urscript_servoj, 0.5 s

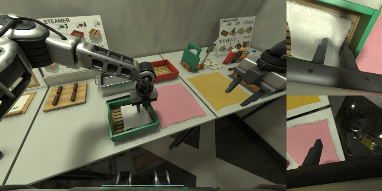R joints 112 80 -100 121 -81 98 -64, 343 -338 191, 0 0 -100, -97 -26 0, 55. L joints 98 10 -114 98 -84 70 -77, 382 4 50, -2 6 -100, 31 -95 -6, 30. Torso joints 431. Base. Head 0 49. Camera 118 0 451, 66 0 -75, 0 -100 0
servoj([1.9479, 1.3988, -1.7420, 2.1183, -1.4100, 1.7083, -1.1102]) # right
rq_move(128) # right
servoj([1.7142, 0.1716, -1.9828, 1.7110, -1.4613, 1.2294, -1.3449]) # left
rq_move(185) # left
set_torso([0.431])
set_base([0.000, 0.000, 0.0000])
set_head([-0.0007, 0.8511])

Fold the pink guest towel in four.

servoj([1.9464, 1.3995, -1.7430, 2.1197, -1.4118, 1.7062, -1.1099]) # right
servoj([1.7958, 0.2439, -1.9281, 1.7871, -1.4068, 1.2669, -1.3553]) # left
rq_move(160) # left
set_torso([0.432])
set_base([0.000, 0.000, -0.0002])
